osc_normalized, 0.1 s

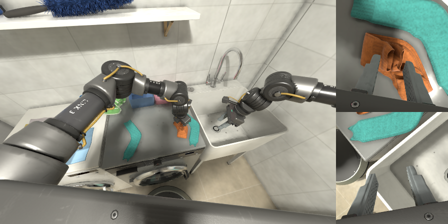R 498 -249 441, 5 34 -94, 99 -15 0, 44. L 543 -45 362, 24 -13 -96, -71 -70 -9, 35. Base. Head 5 50. Camera 127 7 948, 64 6 -77, 9 -100 0

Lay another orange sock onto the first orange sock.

[0.000, 0.000, 0.000, 0.000, 0.000, 0.000, 0.20, 0.038, 0.036, 0.013, -0.026, 0.039, -0.016, 0.30, 0.000, 0.000, 0.000, 0.000, 0.000]
